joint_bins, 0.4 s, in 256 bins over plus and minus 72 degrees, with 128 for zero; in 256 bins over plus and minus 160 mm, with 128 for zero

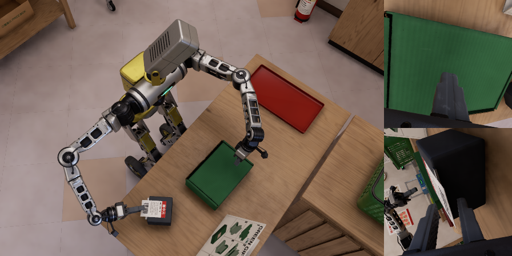R joints 105 98 -134 80 -5 69 -20, 368 -446 879, 51 81 -30, -24 -20 -95, 26. L joints 99 13 -100 57 -62 74 40, 564 7 948, 0 -37 -93, -1 -93 37, 0. Torso joints 347. Base. Camera 724 -606 2448, -26 36 -90, 75 66 5

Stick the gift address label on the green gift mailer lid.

128 127 128 128 128 127 128 0 128 127 128 127 128 128 128 0 128 128 128 128
